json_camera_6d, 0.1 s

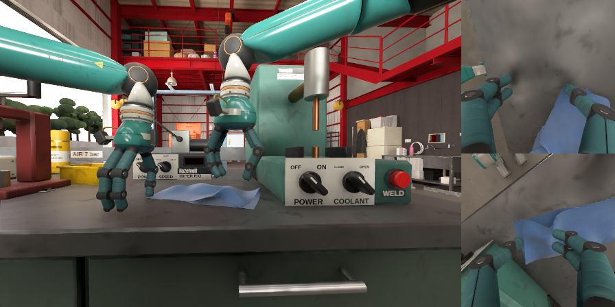R 4 37 325, -3 100 5, -89 -5 45, 45, tips 0 -32 145, 12 31 146, -12 30 147. L -192 84 312, 0 100 -6, 4 6 100, 85, tips 0 52 145, 12 -50 147, -12 -50 147. Camera 930, 0 -100 -2
{"right": {"position": [0.004, 0.037, 0.325], "rotation": [-0.454, 0.033, -0.890, -0.891, -0.053, 0.452], "gripper": 0.045, "thumb": [0.000, -0.032, 0.145], "index": [0.012, 0.031, 0.146], "middle": [-0.012, 0.030, 0.147]}, "left": {"position": [-0.192, 0.084, 0.312], "rotation": [-0.999, 0.007, 0.038, 0.039, 0.061, 0.997], "gripper": 0.085, "thumb": [0.000, 0.052, 0.145], "index": [0.012, -0.050, 0.147], "middle": [-0.012, -0.050, 0.147]}}

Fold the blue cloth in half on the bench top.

{"right": {"position": [0.004, 0.040, 0.319], "rotation": [-0.317, 0.029, -0.948, -0.948, -0.039, 0.316], "gripper": 0.046, "thumb": [0.000, -0.032, 0.145], "index": [0.012, 0.032, 0.147], "middle": [-0.012, 0.031, 0.147]}, "left": {"position": [-0.192, 0.085, 0.312], "rotation": [-0.999, 0.005, 0.040, 0.040, 0.069, 0.997], "gripper": 0.085, "thumb": [0.000, 0.051, 0.146], "index": [0.012, -0.050, 0.147], "middle": [-0.012, -0.051, 0.147]}}
